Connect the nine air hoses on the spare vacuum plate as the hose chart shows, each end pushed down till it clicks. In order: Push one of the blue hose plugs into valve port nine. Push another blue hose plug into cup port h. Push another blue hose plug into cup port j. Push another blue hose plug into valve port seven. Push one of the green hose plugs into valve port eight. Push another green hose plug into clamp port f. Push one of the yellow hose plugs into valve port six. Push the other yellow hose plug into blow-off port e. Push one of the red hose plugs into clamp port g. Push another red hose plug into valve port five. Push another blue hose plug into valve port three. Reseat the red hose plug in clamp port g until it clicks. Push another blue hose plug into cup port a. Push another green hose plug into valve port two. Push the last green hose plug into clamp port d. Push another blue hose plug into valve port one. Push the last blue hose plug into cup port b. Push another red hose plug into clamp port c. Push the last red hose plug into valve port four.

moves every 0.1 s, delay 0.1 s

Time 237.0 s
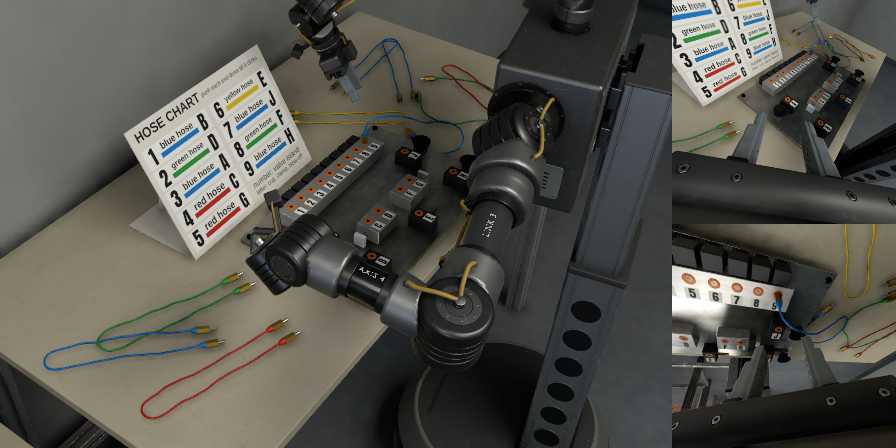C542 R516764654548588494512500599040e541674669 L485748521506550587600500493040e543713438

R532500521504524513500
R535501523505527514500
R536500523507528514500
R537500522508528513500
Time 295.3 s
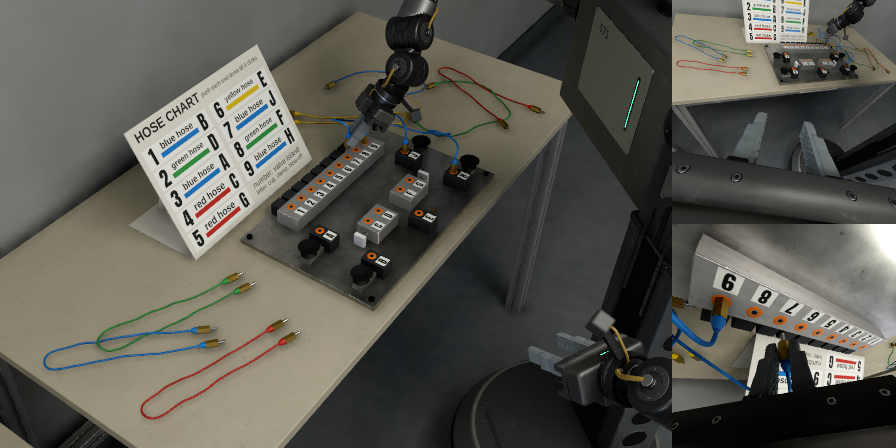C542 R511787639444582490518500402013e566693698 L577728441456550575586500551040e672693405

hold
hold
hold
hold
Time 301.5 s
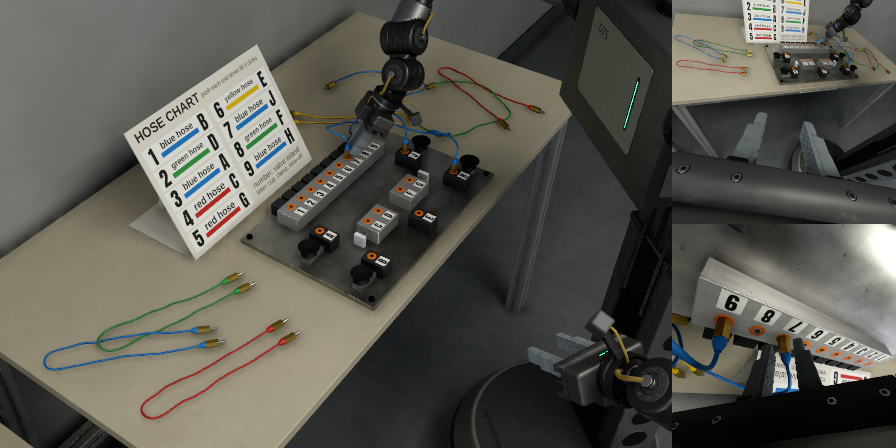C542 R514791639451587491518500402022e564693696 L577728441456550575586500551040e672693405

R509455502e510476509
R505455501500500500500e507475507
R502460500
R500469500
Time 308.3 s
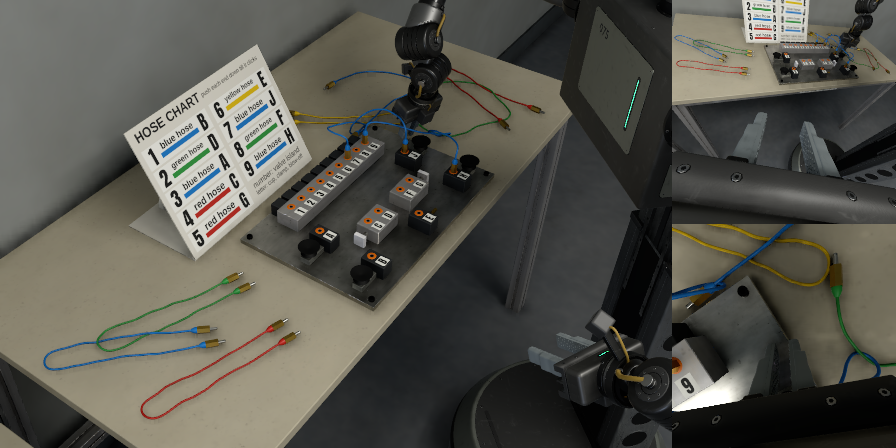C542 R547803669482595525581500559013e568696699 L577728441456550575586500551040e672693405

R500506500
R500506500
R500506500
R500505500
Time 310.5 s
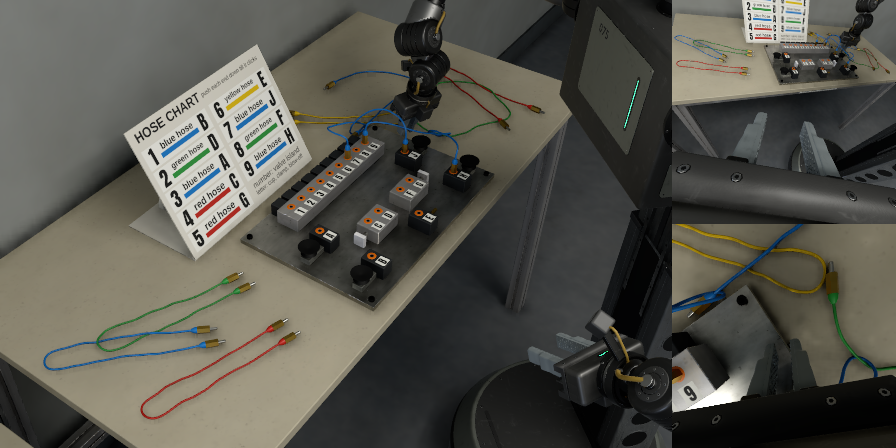C542 R546800672483595525583500555016e570695701 L577728441456550575586500551040e672693405

R491482539500523500500
R489488540500528499500
R489494538500530499500
R490499534501532500500
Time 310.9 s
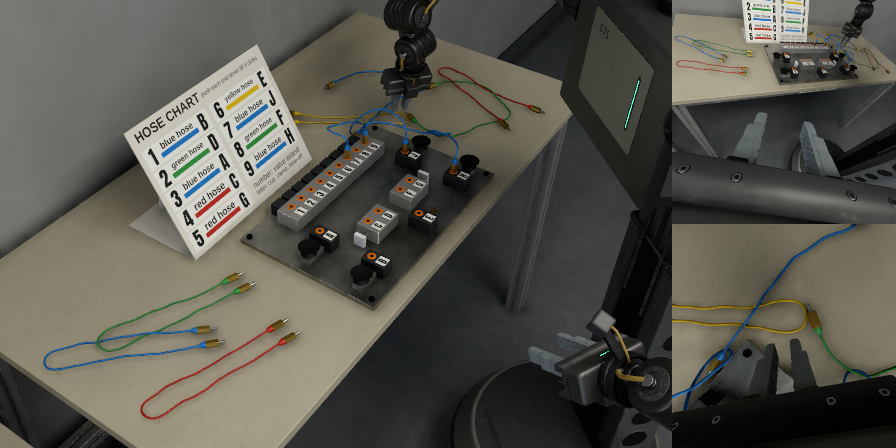C542 R543794685490595529595500531016e576690705 L577728441456550575586500551040e672693405

R491503529501531500500
R491505525501531500500e488499493
R491506523500531500500
R492505521500528500500
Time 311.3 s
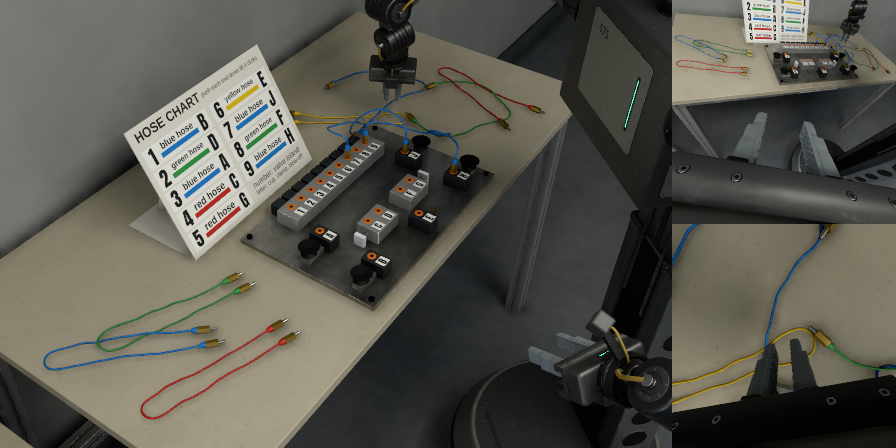C542 R539795698505595530599500483016e574690704 L577728441456550575586500551040e672693405

R493505519500525500500
R495504515500519500500
R496502510500513500500
R498501505501507500500
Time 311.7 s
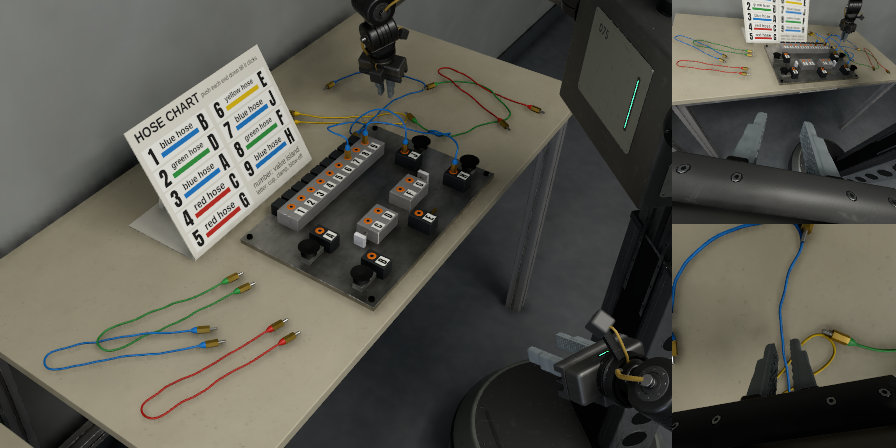C542 R536797705515595527588499453016e570692701 L577728441456550575586500551040e672693405

hold
hold
hold
R501503501
R502508503
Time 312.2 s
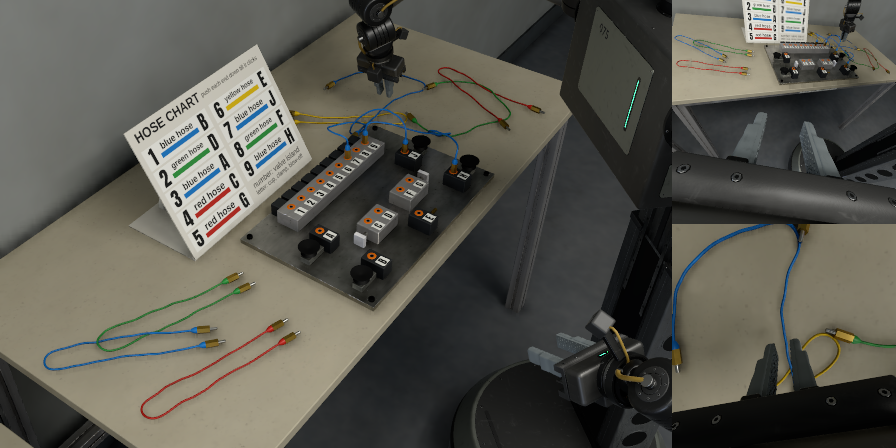C542 R536797706516595527586500450016e569692700 L577728441456550575586500551040e672693405

R503514505
R504518506
R504517506499500501500
R503512504
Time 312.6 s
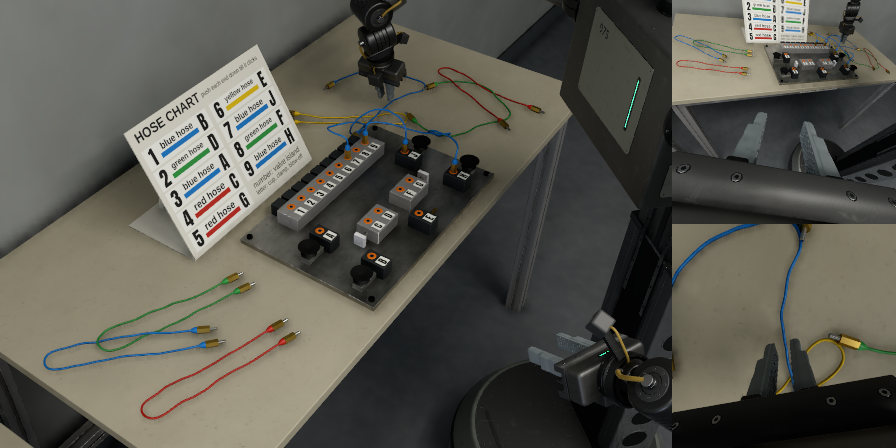C542 R536801707516595527587500450016e569695700 L577728441456550575586500551040e672693405

R501506503
hold
hold
hold
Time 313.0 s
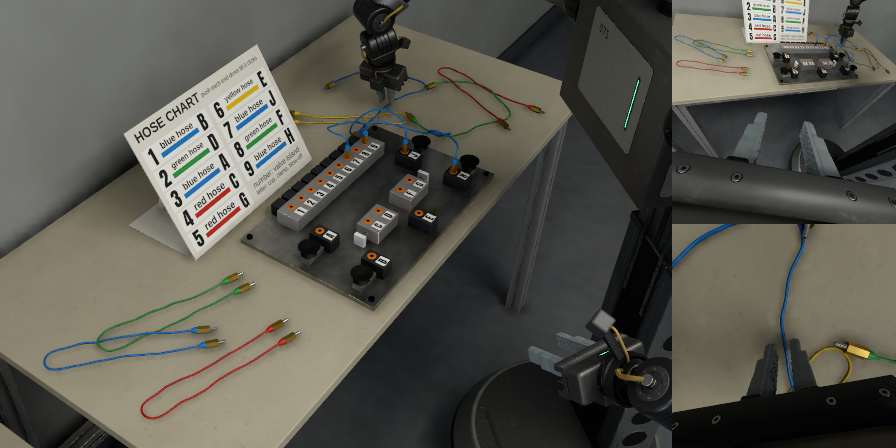C542 R537805709515595526587500450016e569696700 L577728441456550575586500551040e672693405

R500501500
R500503500
R500505500
R500506500
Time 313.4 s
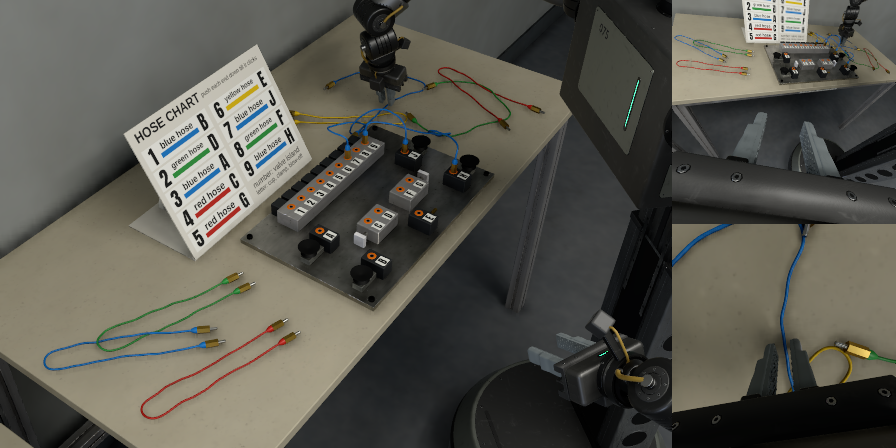C542 R537806709515595526587500450016e569697700 L577728441456550575586500551040e672693405

R500506500
R500506500
R500505499
hold
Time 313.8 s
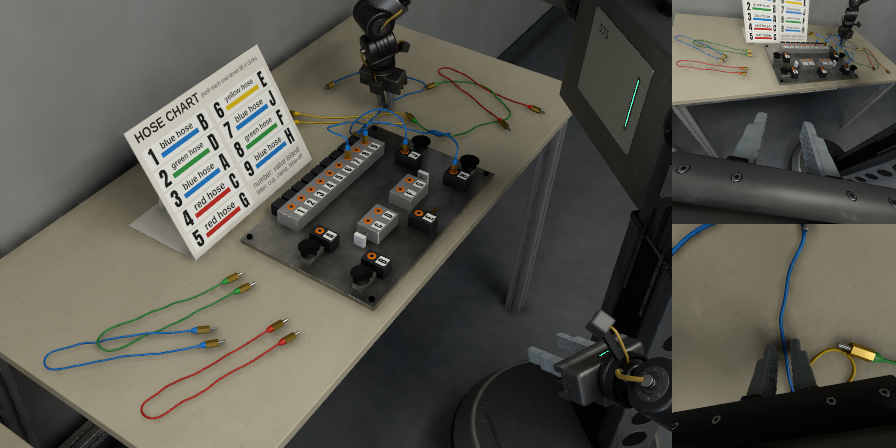C542 R537808709515595526586500450016e568698699 L577728441456550575586500551040e672693405

R500500500
hold
hold
hold
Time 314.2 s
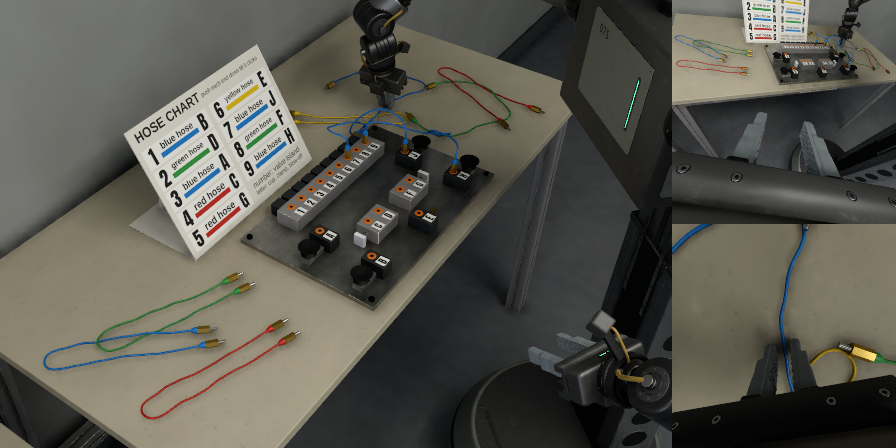C542 R537808709515595526587500450016e568698699 L577728441456550575586500551040e672693405

hold
hold
R500500500500500500484
R500500499
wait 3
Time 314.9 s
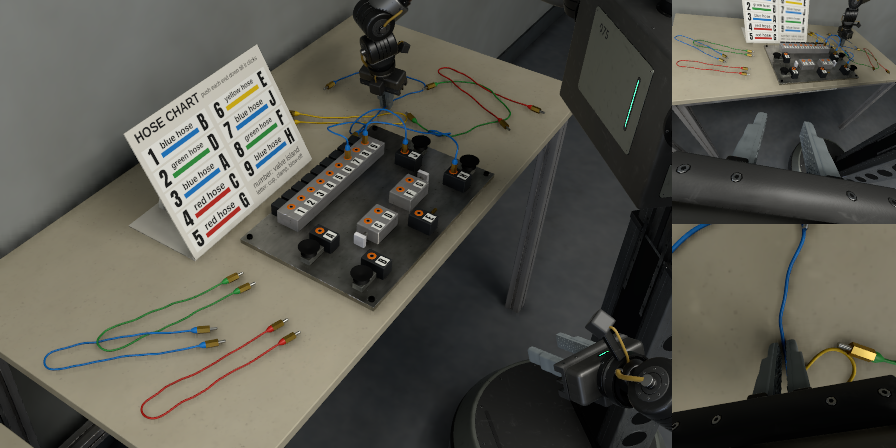C542 R537808708515595526587500450003e568698699 L577728441456550575586500551040e672693405

hold
hold
hold
R500499501
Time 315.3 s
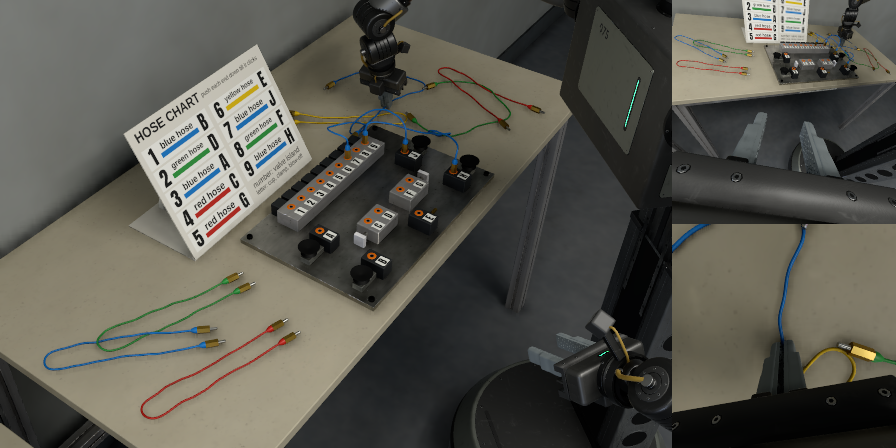C542 R537808708515595526587500450003e568698699 L577728441456550575586500551040e672693405

R501498503
R501496504
R501496505
R501495505
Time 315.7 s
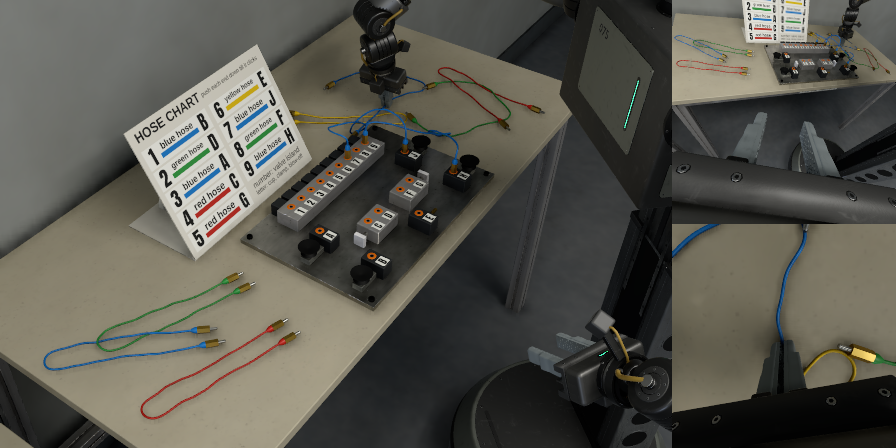C542 R537808709515595526587500450003e569698699 L577728441456550575586500551040e672693405

R501495505
R501496505
R501497505
R501498506
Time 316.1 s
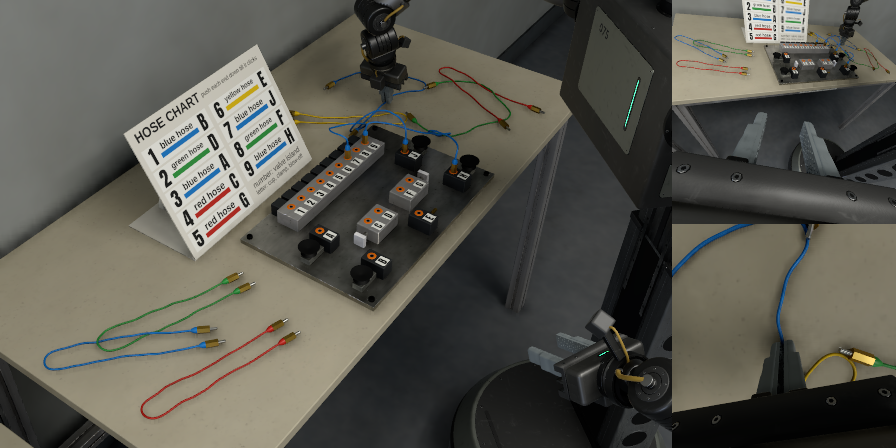C542 R538806711515595526587500450003e570697701 L577728441456550575586500551040e672693405

R501498506
R501498506
R501498506
R501498507
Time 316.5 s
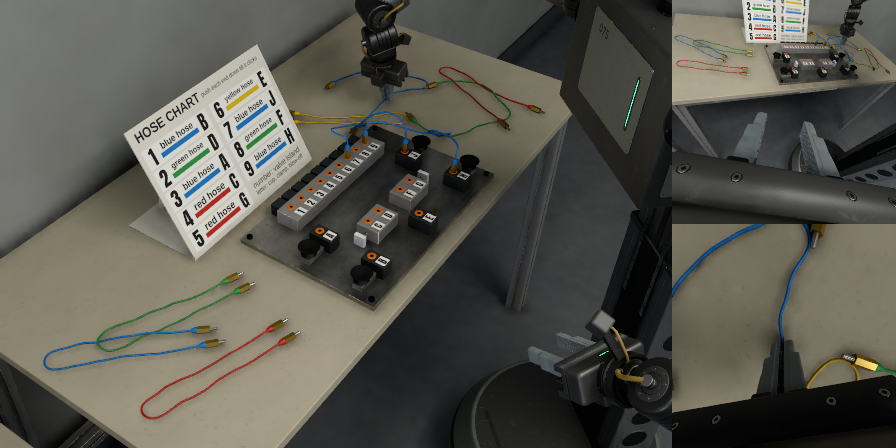C542 R538805713515595526587500450003e571696701 L577728441456550575586500551040e672693405

R501498507
R501498506
R501499506
R501499506
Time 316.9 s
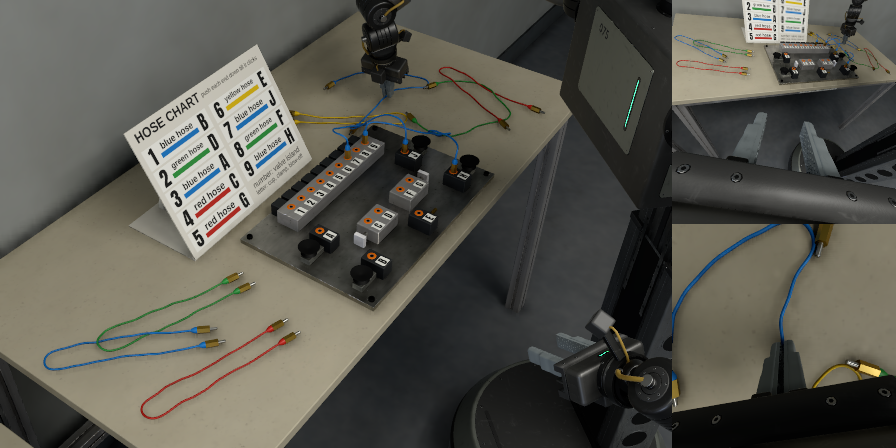C542 R538804716515595526586500450003e572696702 L577728441456550575586500551040e672693405

R501498506
R501498506
R501498506
R501498506
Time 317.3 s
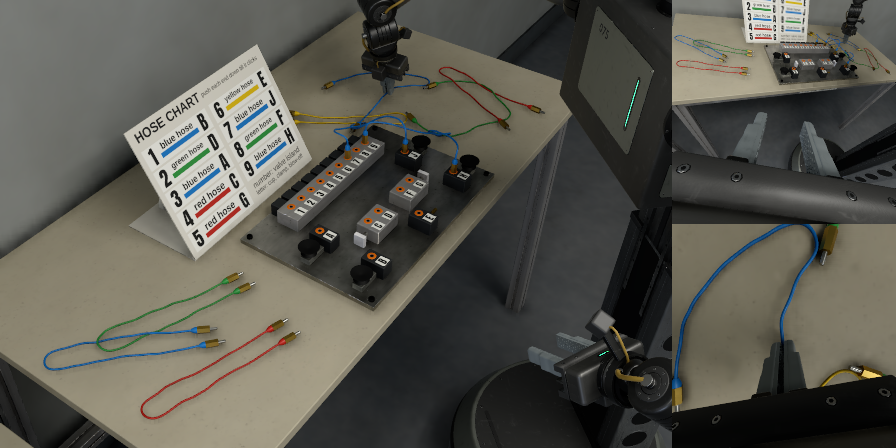C542 R539804718515595526586500450003e573696702 L577728441456550575586500551040e672693405

R501499506
R501499506
R501500506
R501500506
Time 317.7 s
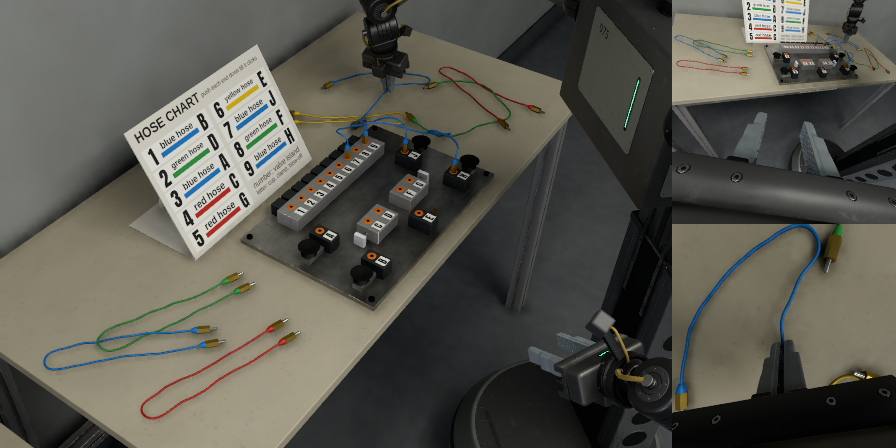C542 R539803721515595526586500450003e573695703 L577728441456550575586500551040e672693405

R501500507
R501499507501500500500
R501500507
R501500506
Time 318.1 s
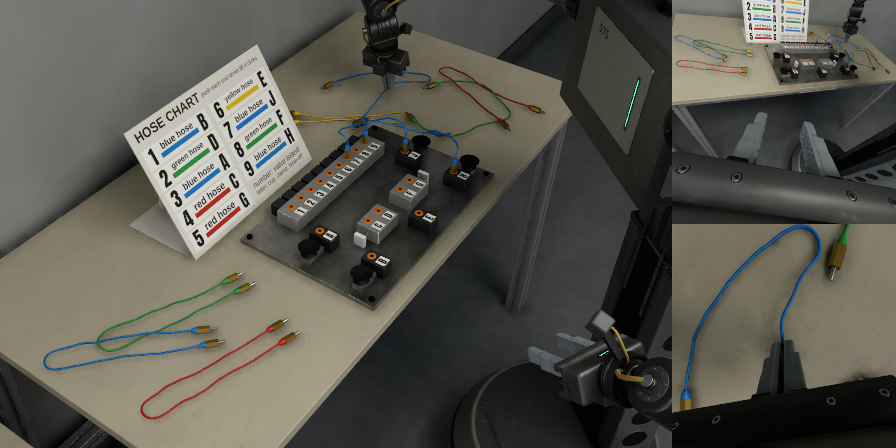C542 R539803723515595526586500450003e574695703 L577728441456550575586500551040e672693405

R501500506
R501499506
R501500507
R501500506
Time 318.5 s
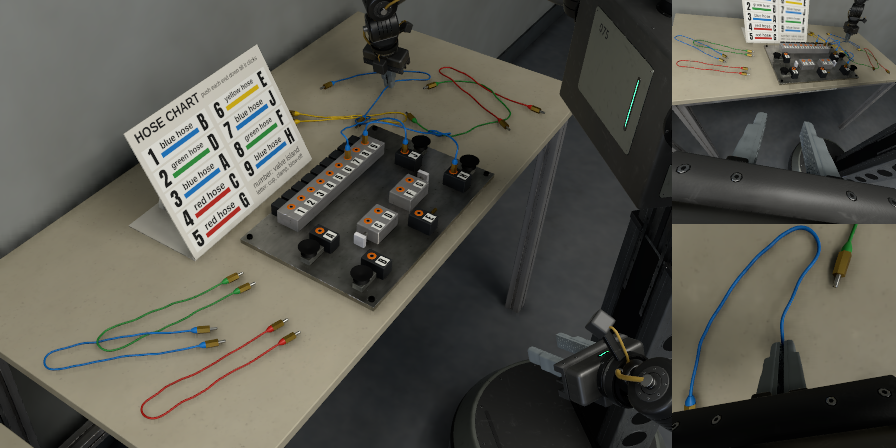C542 R540803726515595527587500450003e574696703 L577728441456550575586500551040e672693405

R500500506
R500499506
R501500507
R501500506
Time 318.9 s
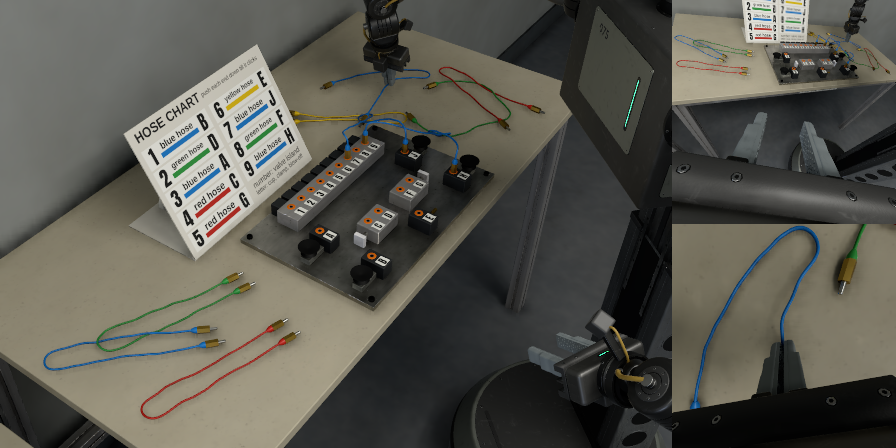C542 R540803728515595527587500450003e574696703 L577728441456550575586500551040e672693405

R501500506
R501499506
R501500507
R501500507
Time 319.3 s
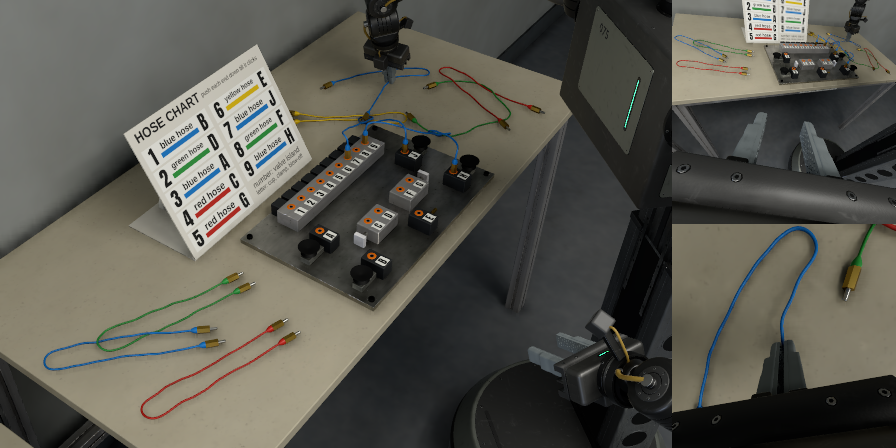C542 R540803731515595527587500450003e574696704 L577728441456550575586500551040e672693405

R501500506
R501499506
R501500506
R501500506
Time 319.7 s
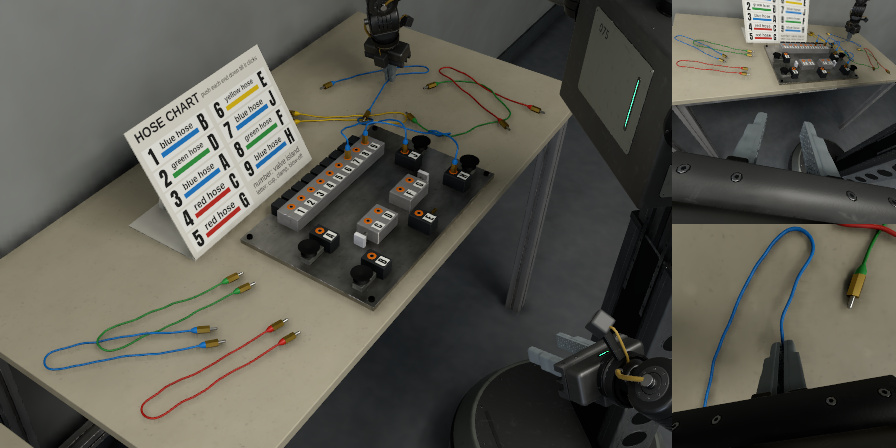C542 R541803733515595527587500450003e575696704 L577728441456550575586500551040e672693405

R500500506
R500499507
R501500506
R501500507
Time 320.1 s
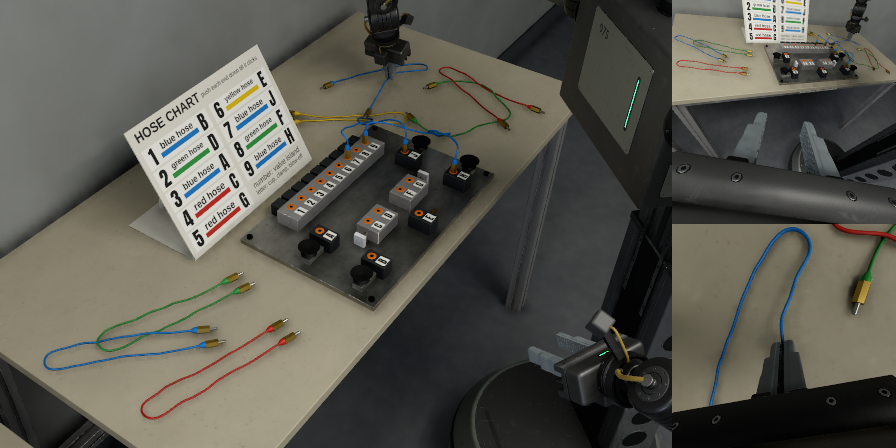C542 R541803736515595527587500450003e575697704 L577728441456550575586500551040e672693405

R501500506
R501499506
R501499506
R501500507
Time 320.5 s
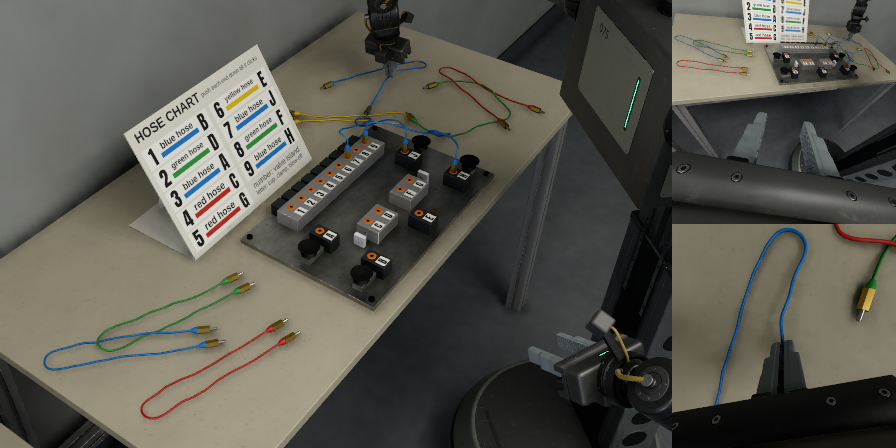C542 R541803738515595527587500450003e575697704 L577728441456550575586500551040e672693405

R501500506
R500500506
R501500507
R501500506
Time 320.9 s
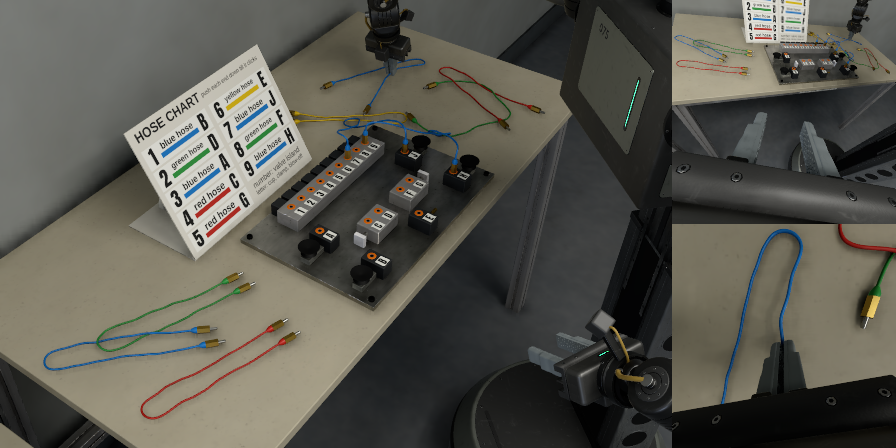C542 R541803741515595527586500450003e575697703 L577728441456550575586500551040e672693405

R501500506
R501499506
R501500507
R501500507
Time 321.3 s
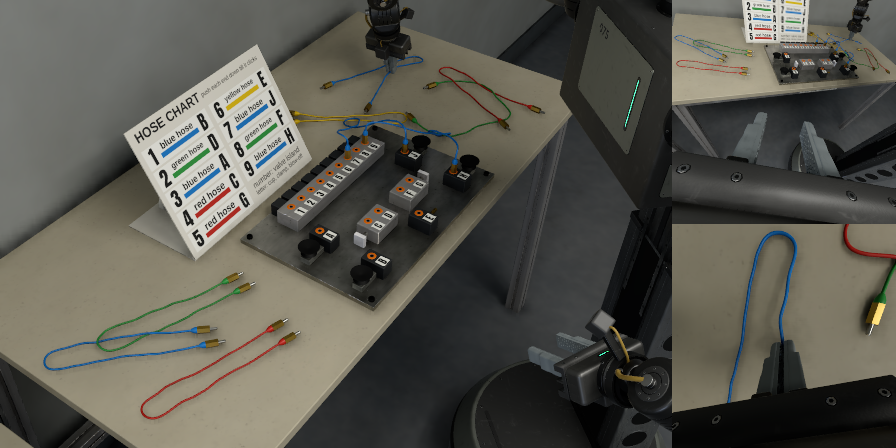C542 R542803743515595527587500450003e574698703 L577728441456550575586500551040e672693405

R501500506
R500500506
R500500506
R501500506
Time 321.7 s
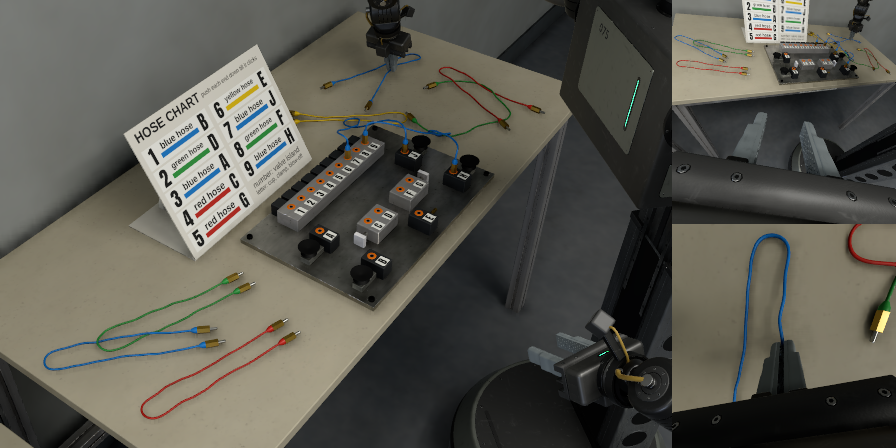C542 R542803746515595527586500450003e574699703 L577728441456550575586500551040e672693405

R501499506
R501499507
R501500506
R501500506
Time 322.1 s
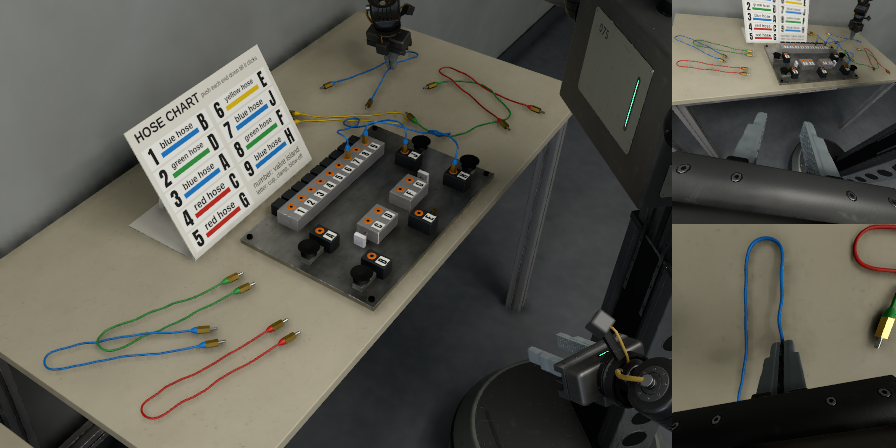C542 R542803748515595527587500450003e573700702 L577728441456550575586500551040e672693405

R501500506
R501499507
R501500506
R501500506
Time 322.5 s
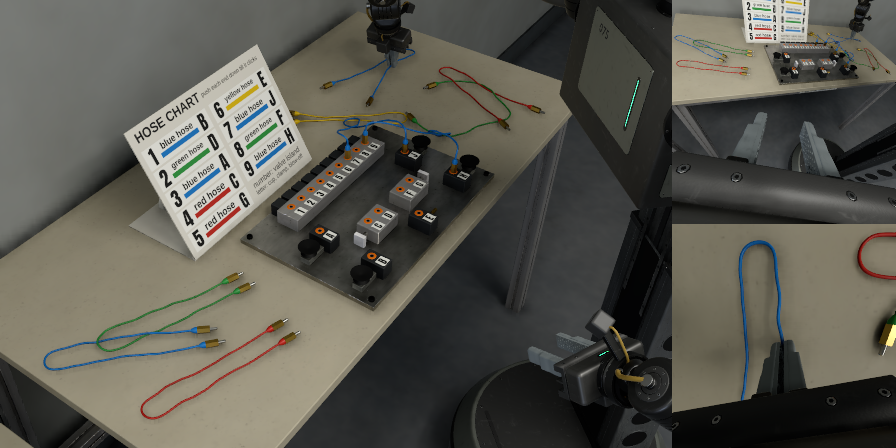C542 R543803750515595527587500450003e573701702 L577728441456550575586500551040e672693405

R501500506
R500500507
R500500506
R500500506
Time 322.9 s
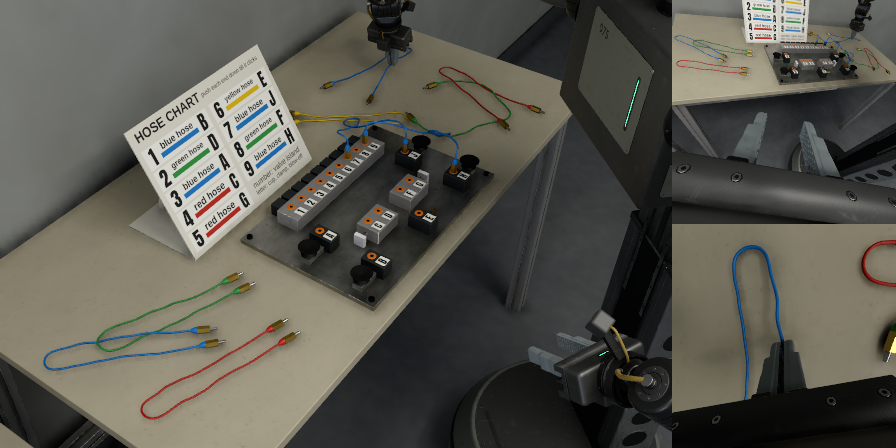C542 R543803753515595527587500450003e572702701 L577728441456550575586500551040e672693405

R501499506
R501499507
hold
hold
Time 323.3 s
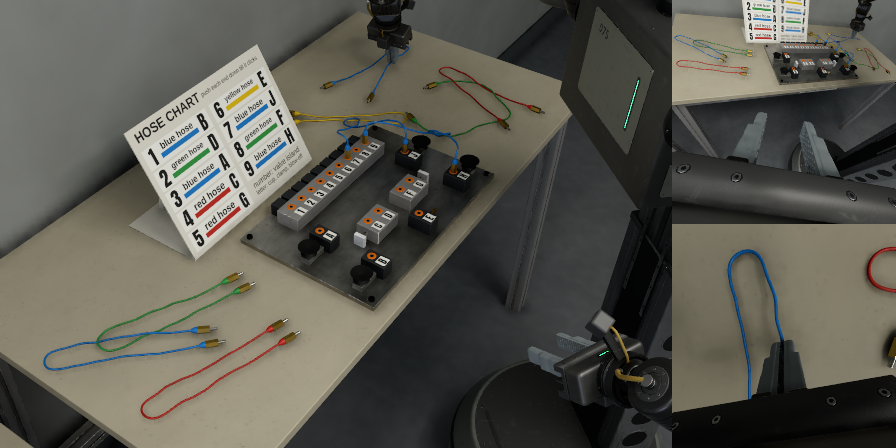C542 R543803755515595527586500450003e571704700 L577728441456550575586500551040e672693405

R500500500
hold
hold
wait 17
R500505500500500499500
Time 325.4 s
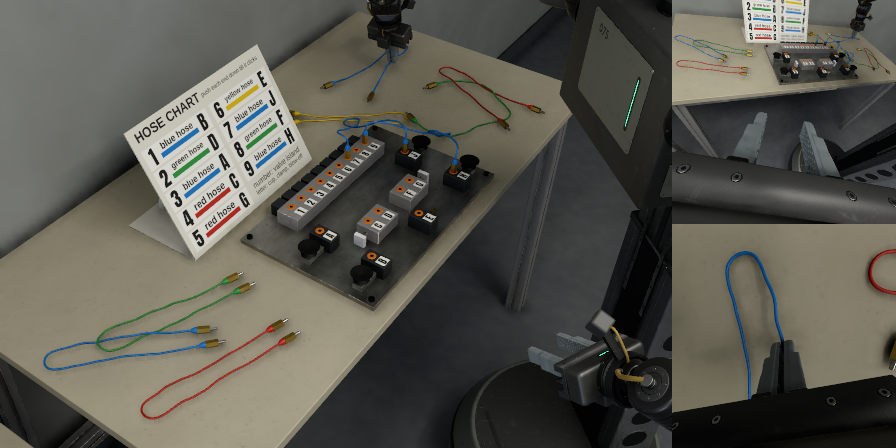C542 R543803756515595527587500450003e571704699 L577728441456550575586500551040e672693405

R501510500
R500513499
R500511500500500500527
R500507500
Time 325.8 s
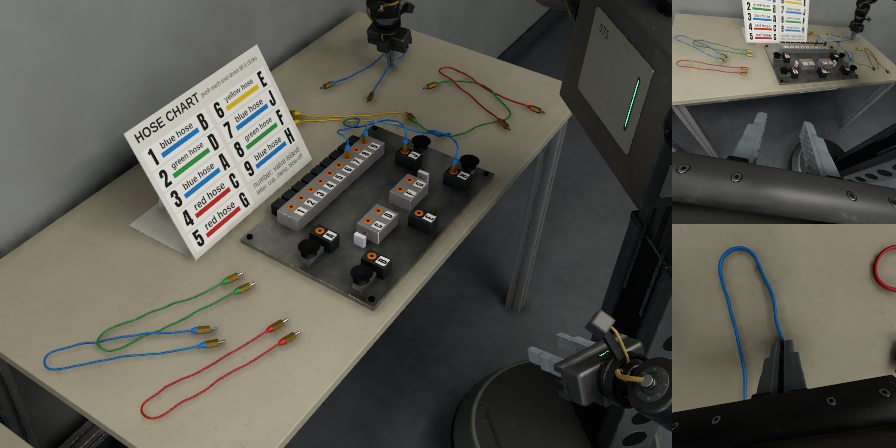C542 R543806756516595527587499450003e569708697 L577728441456550575586500551040e672693405

hold
hold
hold
hold
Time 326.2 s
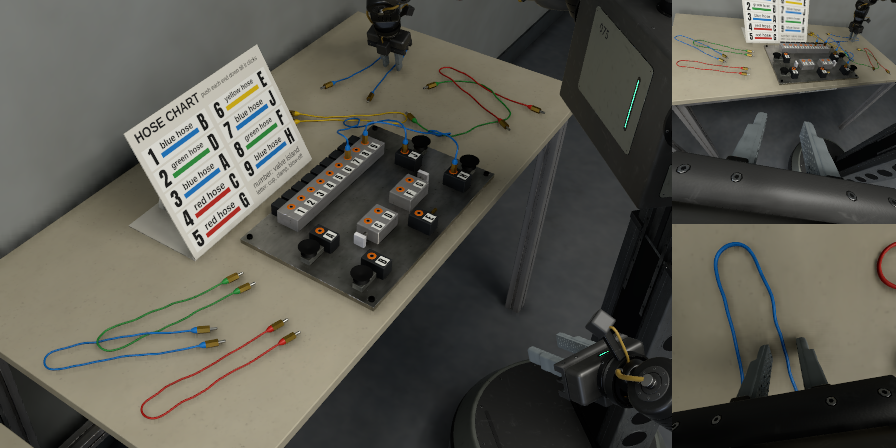C542 R543808756516595527587500450030e569710696 L577728441456550575586500551040e672693405

R500499500
R500493500
R500485500
R500474500
R501467500
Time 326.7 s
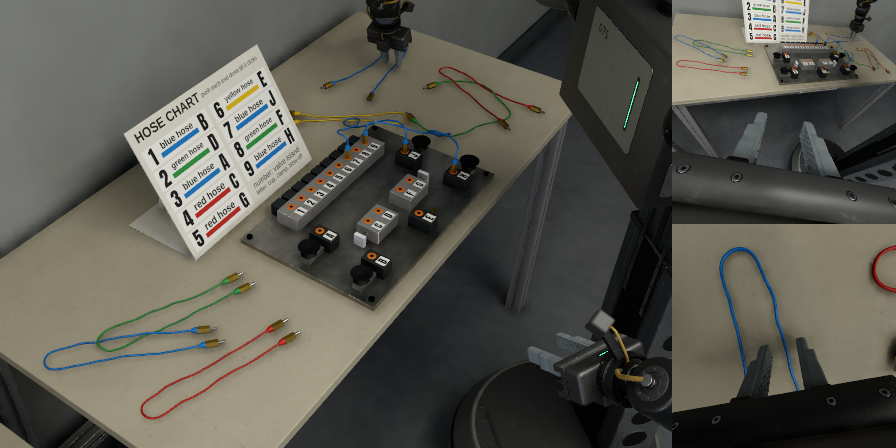C542 R543804756516595527587500450030e570707697 L577728441456550575586500551040e672693405

R501469500
R501478500
R500488500
hold
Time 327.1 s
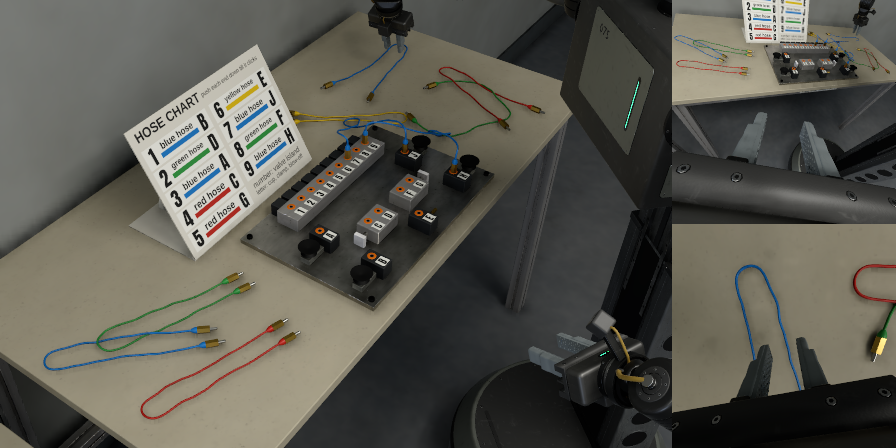C542 R544794756516595527587500450030e574697703 L577728441456550575586500551040e672693405

hold
hold
hold
R502498492500496500510
R504497481500491500500
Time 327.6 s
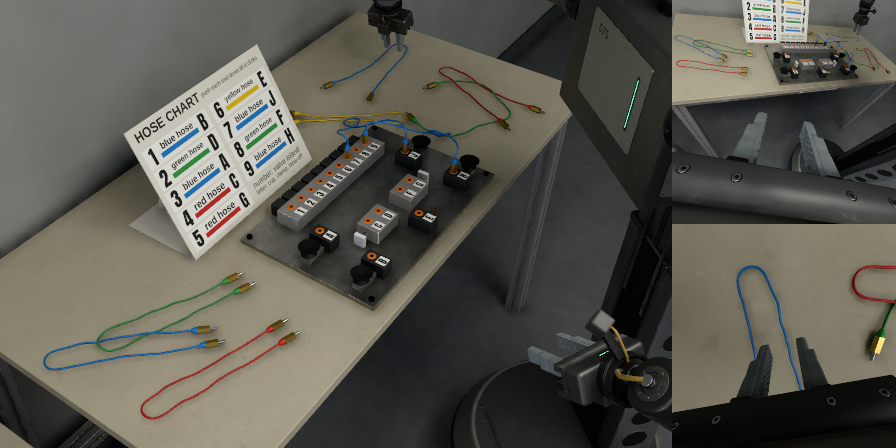C542 R543793756516595527587500450030e574696703 L577728441456550575586500551040e672693405

R506494466501484500500
R508491454501478500500
R509487443501474500500
R511484436500470500500
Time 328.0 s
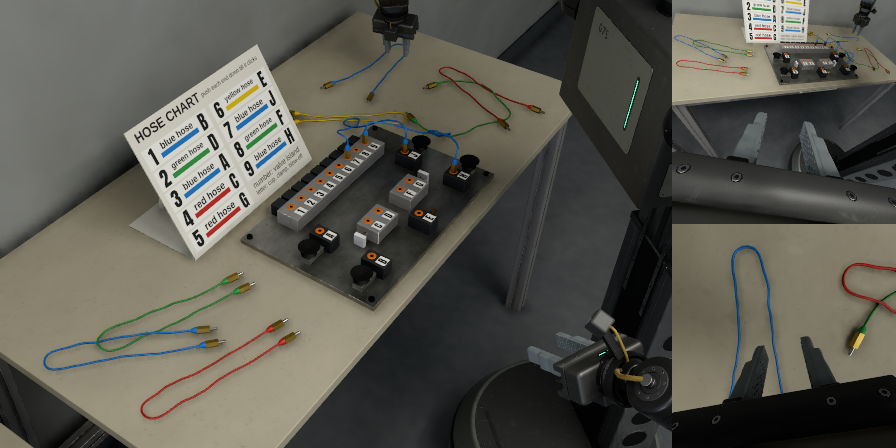C542 R545791747512595530593500464040e586689711 L577728441456550575586500551040e672693405

R511482432500469500500
R511481431500468500500
R512480432501469499500
R512480435501470499500
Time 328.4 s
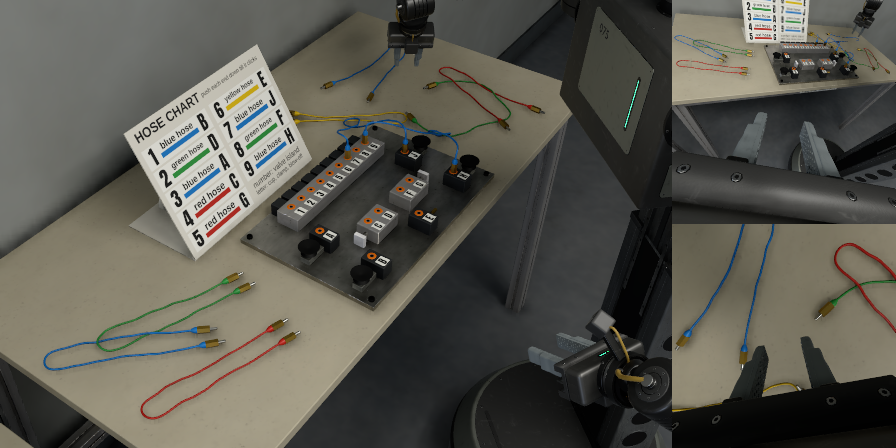C542 R549783718497594533600501509040e599686715 L577728441456550575586500551040e672693405

R509491444500474500500
R508507454500479500500
R505529470500487499500
R502545485500493499500
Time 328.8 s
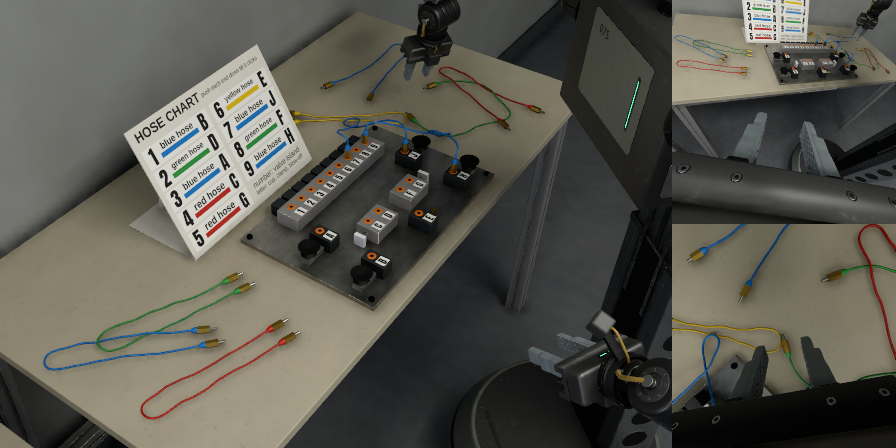C542 R553779696484594531590501543040e598686715 L577728441456550575586500551040e672693405

R501545495
R501534499
R501518500
R501507500
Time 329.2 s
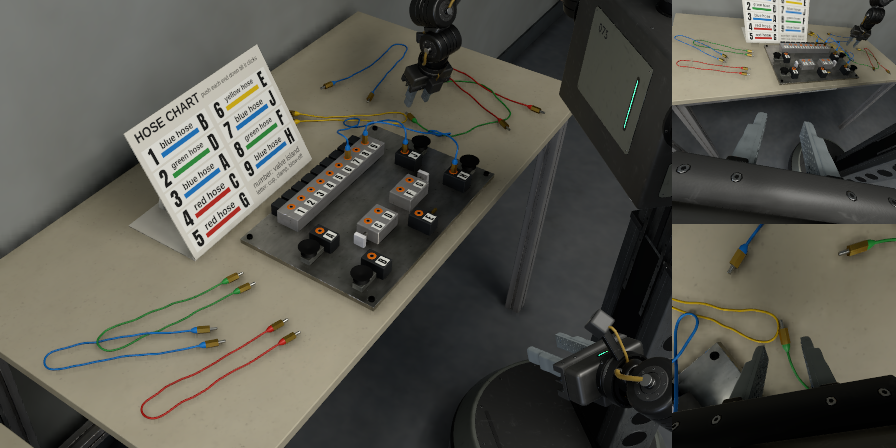C542 R554795692484594531587499548040e591691712 L577728441456550575586500551040e672693405

hold
hold
hold
R500504499499500500488
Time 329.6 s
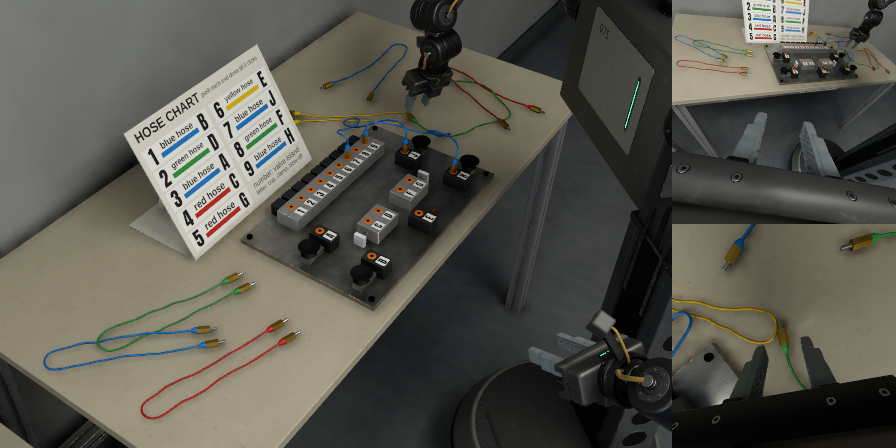C542 R554797692483594531588500548040e590691712 L577728441456550575586500551040e672693405

R501509497
R502516496
R501520495
R500519497
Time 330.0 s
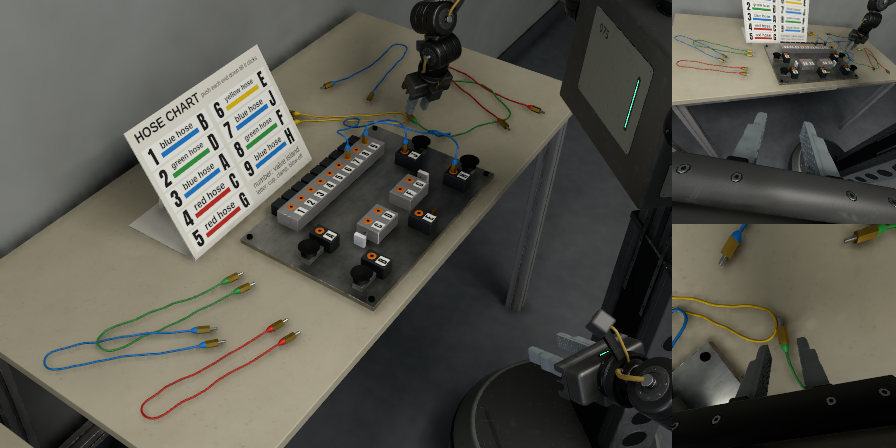C542 R554800691483594530588500548028e589693711 L577728441456550575586500551040e672693405

R500514499e491503496
R501507500e495500498
R501502500500499500500
R501500500
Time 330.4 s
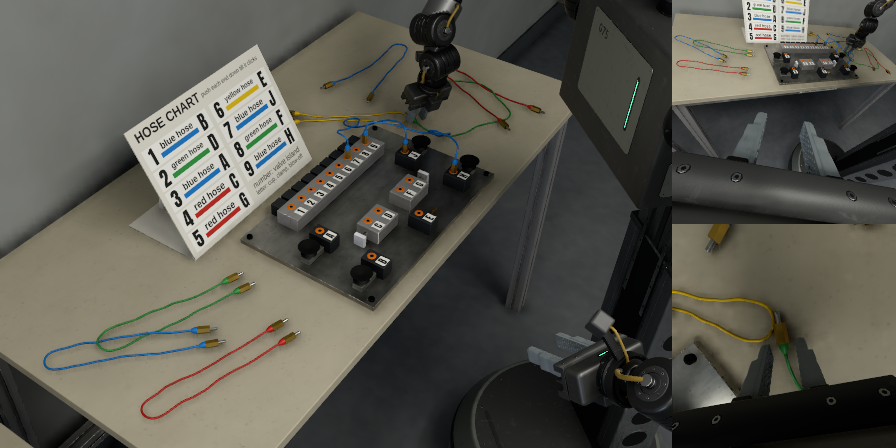C542 R554806690483594530588500548028e585695710 L577728441456550575586500551040e672693405

hold
hold
R499500501
R498501502
